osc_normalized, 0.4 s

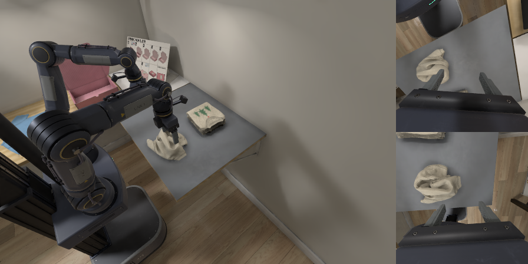R 430 -207 1005, 0 0 -100, 0 -100 0, 80. L 448 84 1016, 0 0 -100, 49 87 0, 86. Base. Camera 225 -729 1582, 38 57 -73, 79 -61 -7

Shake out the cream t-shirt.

[0.082, -0.021, -0.135, 0.000, 0.000, 0.000, -0.25, -0.126, -0.162, -0.134, -0.004, 0.000, -0.398, -0.39, 0.000, 0.000, 0.000]
